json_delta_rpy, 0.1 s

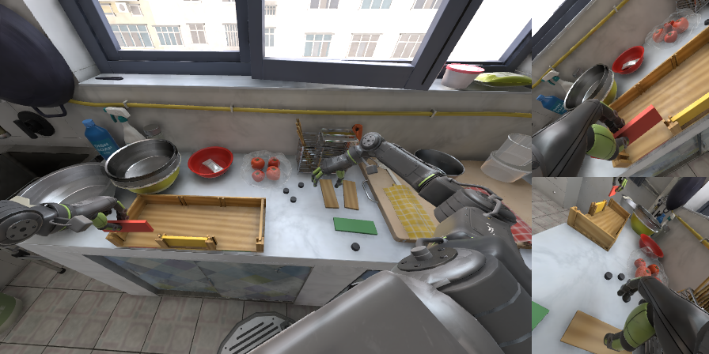R 436 -464 80, 0 2 -100, 55 83 2, 69, tips 15 5 124, 24 89 125, 7 89 125, -10 40 66, -21 39 60. L 525 242 142, 2 -2 -100, -87 49 -3, 3, tips 15 -38 124, 23 -56 125, 4 -55 125, -10 -43 56, -22 -42 51. Base. Head -25 45. Camera 96 -35 612, 64 -30 -71, -42 -91 0

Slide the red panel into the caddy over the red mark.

{"right": {"position": {"x": -0.7, "y": -10.4, "z": -1.3}, "rotation": {"roll": 0.0, "pitch": 0.2, "yaw": 1.2}, "grip": 0.73}, "left": {"position": {"x": 0.0, "y": 0.0, "z": -3.1}, "grip": 0.00}}
